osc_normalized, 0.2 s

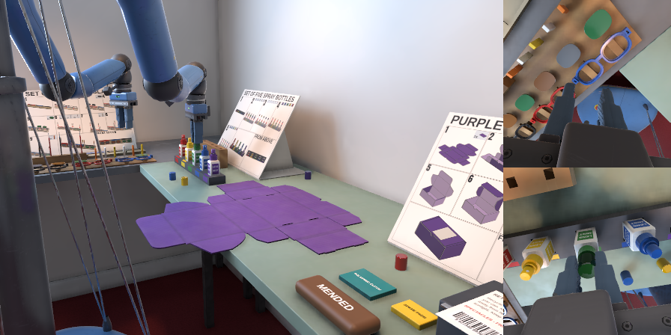R 557 -38 115, 0 0 -100, -59 -81 0, 20. L 555 287 145, 0 0 -100, -3 -100 0, 30. Base. Camera -612 -866 366, 86 45 -24, 47 -89 -1

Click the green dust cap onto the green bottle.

[-0.002, -0.002, 0.010, 0.000, 0.000, 0.000, 1.00, 0.000, 0.000, 0.000, 0.000, 0.000, 0.000, 0.37, 0.000, 0.000, 0.000]
